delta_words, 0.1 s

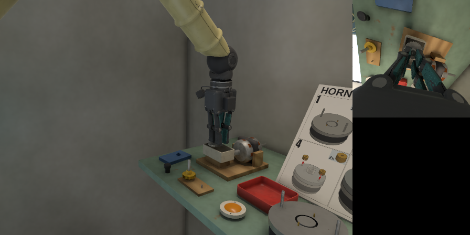R 130 268 781, 0 100 0, 85 0 53, 13. Camera 367, 0 26 97, 100 0 0

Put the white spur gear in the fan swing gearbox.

R down 6 tipaway 0 close 6
